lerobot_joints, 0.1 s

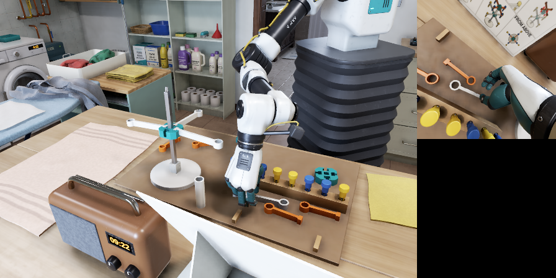R joints 5 49 81 39 -77 38, 379 -560 43, -27 26 -93, 67 -65 -37, 17, tips 15 32 124, 24 64 126, 6 65 125, -10 40 66, -21 39 60. Torso joints 463. Base. Camera 942 -822 553, -84 23 -49, 28 96 -4
{"j1.pos": 5.1, "j2.pos": 48.7, "j3.pos": 80.9, "j4.pos": 38.8, "j5.pos": -77.0, "j6.pos": 38.4, "grip.pos": 18, "thumb_x.pos": 15.3, "thumb_y.pos": 32.0, "thumb_z.pos": 123.6, "index_x.pos": 23.5, "index_y.pos": 64.4, "index_z.pos": 125.6, "middle_x.pos": 6.2, "middle_y.pos": 64.5, "middle_z.pos": 125.4, "ring_x.pos": -9.9, "ring_y.pos": 40.1, "ring_z.pos": 66.2, "little_x.pos": -21.4, "little_y.pos": 39.1, "little_z.pos": 59.6, "t1.pos": 463.2, "forward.pos": 0.0, "left.pos": 0.0, "turn_left.pos": 0.0}

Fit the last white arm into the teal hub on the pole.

{"j1.pos": 0.0, "j2.pos": 50.4, "j3.pos": 88.1, "j4.pos": 34.5, "j5.pos": -75.2, "j6.pos": 42.9, "grip.pos": 21, "thumb_x.pos": 15.2, "thumb_y.pos": 29.7, "thumb_z.pos": 123.8, "index_x.pos": 23.5, "index_y.pos": 64.6, "index_z.pos": 125.6, "middle_x.pos": 6.2, "middle_y.pos": 64.7, "middle_z.pos": 125.4, "ring_x.pos": -10.0, "ring_y.pos": 40.1, "ring_z.pos": 66.5, "little_x.pos": -21.1, "little_y.pos": 39.2, "little_z.pos": 59.7, "t1.pos": 463.2, "forward.pos": 0.0, "left.pos": -0.1, "turn_left.pos": 0.0}
